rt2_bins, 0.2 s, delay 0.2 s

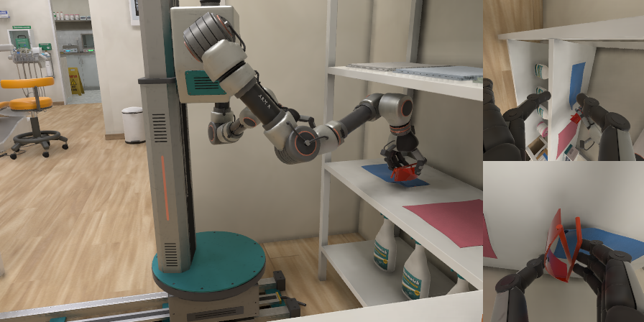R 686 -87 68, 32 24 -92, -61 79 -1, 42, tips 0 -33 145, 23 30 146, 0 27 146, -23 21 147. L 385 88 133, 74 17 -64, 63 14 76, 40, tips 0 30 145, 23 -102 129, 0 -28 146, -23 -102 129. Base. Camera 199 -1324 477, -5 96 -29, 100 4 -3

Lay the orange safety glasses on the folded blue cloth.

0 129 144 127 127 128 167 199 128 128 128 128 128 128 128 128 128 128 128 128 128 128 128 128 128 128 173 128 128 128 128 128 128 128 128 128 128 128 128 128 128 128
